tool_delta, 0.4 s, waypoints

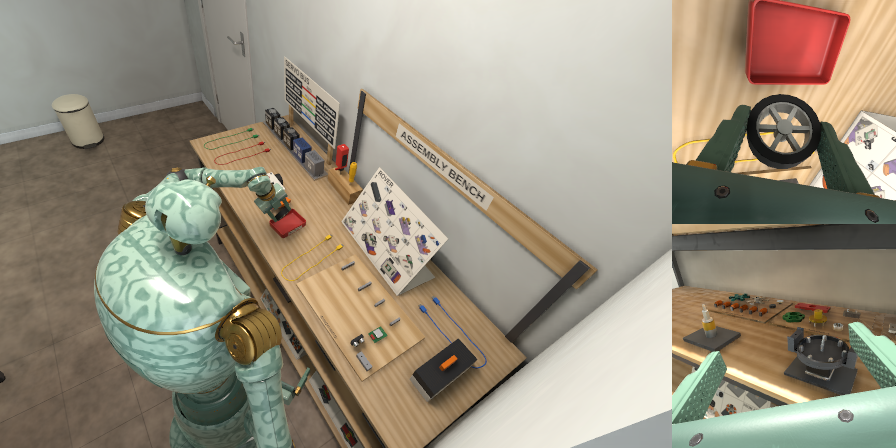R -35 1299 493, 44 7 89, 89 -19 -43, 110. L -120 1039 986, 36 92 14, 72 -37 58, 59. Base. Camera 2033, 7 74 67, 100 -9 0

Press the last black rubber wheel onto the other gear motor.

R500500500 L580504492495494449488 B500500500
